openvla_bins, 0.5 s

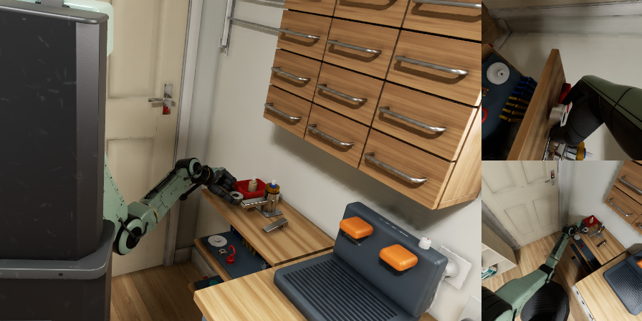R -26 135 1414, 72 62 31, -6 -40 92, 32, tips 20 20 149, 19 90 150, 8 53 84, -14 49 75. Base. Camera 701, 16 -91 -38

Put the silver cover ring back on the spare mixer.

180 75 103 135 109 104 39 128 123 131 128 133 131 128 128 124 128 129 124 128 128 128
